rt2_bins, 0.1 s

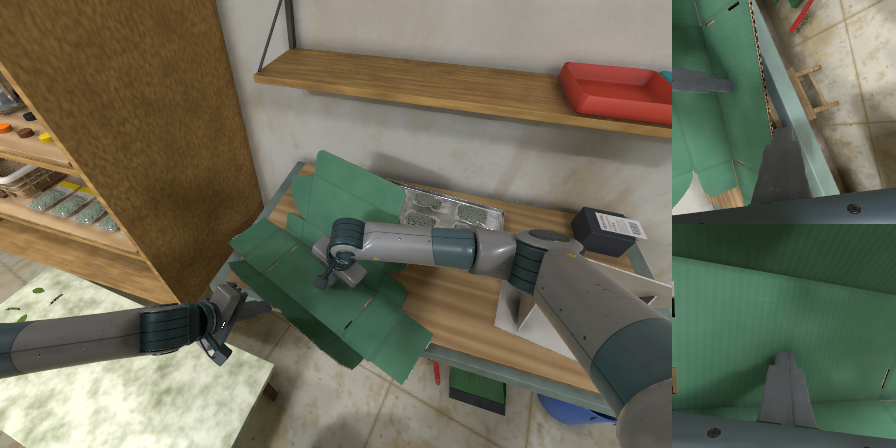R 579 18 848, 23 17 -96, 61 74 27, 0. L 494 172 874, 54 -45 -71, -55 46 -70, 0. Base. Head 0 46. Camera 134 1 1539, 69 0 -72, 0 -100 0

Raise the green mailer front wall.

0 128 128 128 128 128 128 254 130 126 130 128 128 128 255 128 128 128 128 128
